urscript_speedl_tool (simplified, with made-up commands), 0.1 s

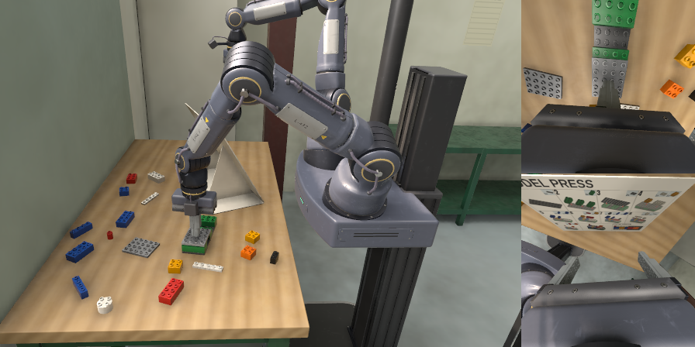R -77 278 1300, 0 100 0, -53 -1 85, 110. L -154 585 834, 0 100 0, 99 0 -11, 0. Base. Camera 1439, 2 43 90, 100 -4 0

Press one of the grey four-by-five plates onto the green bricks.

right: speedl(in_tool([0.000, 0.000, 0.000, 0.00, 0.00, 0.00]), a=5)
right: rq_move(0)
left: speedl(in_tool([0.004, 0.002, 0.028, 0.00, 0.00, 0.00]), a=5)
left: rq_move(255)
set_base([0.000, 0.000, 0.00])
